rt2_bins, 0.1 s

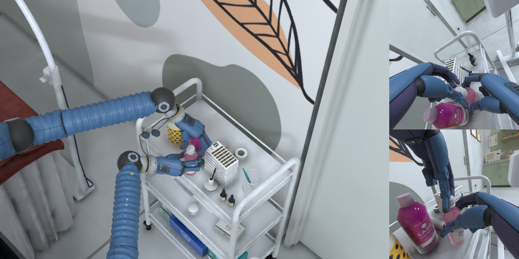R 886 31 795, 85 5 -53, 15 -98 15, 48, tips 14 14 146, 24 76 143, 6 78 144, -9 36 58. L 884 20 860, 0 0 -100, -49 87 -1, 46, tips 15 -12 144, 24 -72 142, 6 -72 142, -9 -31 70. Camera -32 -867 2623, 44 42 -79, 70 -72 1

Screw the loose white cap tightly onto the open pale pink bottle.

0 128 128 128 128 128 128 181 128 128 128 128 128 128 128 128 128 128 128 128 128 128 128 128 128 128 155 128 128 128 128 128 128 128 128 128 128 128 128
